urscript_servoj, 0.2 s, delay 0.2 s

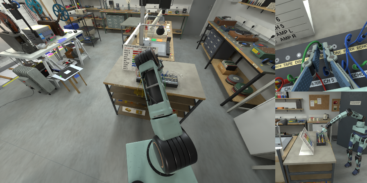R joints -7 65 -36 77 -95 -17 124, 774 -213 951, 60 -24 -76, -36 -93 1, 10. Torso joints 461. Base. Camera -4 123 1594, 64 -10 -76, -16 -99 0
servoj([-0.1191, 1.1376, -0.6238, 1.3394, -1.6598, -0.3013, 2.1679])
rq_move(236)
set_torso([0.461])
set_base([0.000, 0.000, 0.0000])

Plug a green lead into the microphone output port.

servoj([-0.1132, 1.1443, -0.6169, 1.3347, -1.6512, -0.2984, 2.1573])
rq_move(255)
set_base([0.000, 0.000, 0.0001])
